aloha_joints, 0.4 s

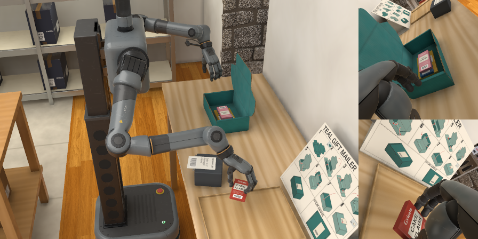R joints -24 49 10 115 17 -64 38, 429 -556 900, -5 -21 -98, 88 -47 6, 50, tips 15 12 123, 27 79 125, 6 77 124, -15 73 121. L joints 4 71 -15 128 86 -62 -31, 449 230 941, 0 2 -100, -36 93 2, 72, tips 17 -2 124, 28 -91 125, 6 -91 125, -17 -91 121. Torso joints 699. Base. Camera 91 -1681 2021, 8 81 -57, 99 -12 -3
[0.078, 1.234, -0.254, 2.230, 1.509, -1.086, -0.543, 0.75, 0.017, -0.002, 0.124, 0.028, -0.091, 0.125, 0.006, -0.091, 0.125, -0.017, -0.091, 0.121, -0.413, 0.859, 0.170, 2.009, 0.290, -1.125, 0.666, 0.52, 0.015, 0.012, 0.123, 0.027, 0.079, 0.125, 0.006, 0.077, 0.124, -0.015, 0.073, 0.121, 0.699, 0.000, 0.000, 0.000]

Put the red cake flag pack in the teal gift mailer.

[0.077, 1.235, -0.253, 2.231, 1.509, -1.085, -0.543, 0.75, 0.017, -0.002, 0.124, 0.028, -0.091, 0.125, 0.006, -0.091, 0.125, -0.017, -0.091, 0.121, -0.424, 0.912, 0.118, 2.127, 0.401, -1.041, 0.498, 0.37, 0.018, 0.032, 0.120, 0.025, 0.066, 0.123, 0.006, 0.073, 0.123, -0.015, 0.073, 0.121, 0.699, 0.000, 0.000, 0.000]
